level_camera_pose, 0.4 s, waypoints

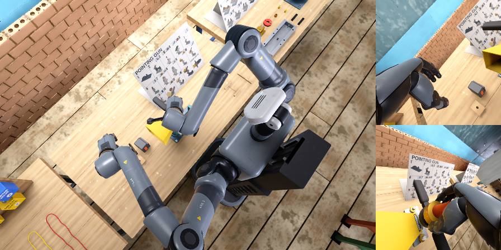R -67 978 363, -1 100 -1, 5 1 100, 50, tips 16 13 124, 27 80 125, 6 79 125, -13 41 58. L -303 969 197, 0 100 0, 51 0 -86, 53, tips 16 -12 124, 27 -81 125, 6 -81 125, -13 -40 66. Base. Camera 1302, 0 96 29, 100 0 0
R483745341499600499505501600050t500500500i500500500m500500500r500500500 L424742299500600500551500414053t500500500i500500500m500500500r500500500 B500500500

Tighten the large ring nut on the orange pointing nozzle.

R483745341500600500520500598053t499498500i500502500m500502500r500500501 L424742299501600500551500414053r500500499
